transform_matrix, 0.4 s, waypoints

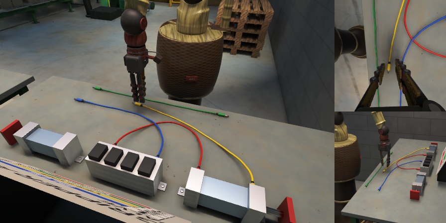R 425 -242 67, 0 1 -100, 95 -30 -1, 32. Camera 1090 -160 518, -78 3 -63, 3 100 2
matrix: 0.297 0.955 -0.004 0.425 0.955 -0.297 0.013 -0.242 0.011 -0.007 -1.000 0.067; gripper: 0.032

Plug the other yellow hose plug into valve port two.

matrix: 0.344 0.939 -0.004 0.416 0.939 -0.344 0.002 -0.252 0.000 -0.005 -1.000 0.053
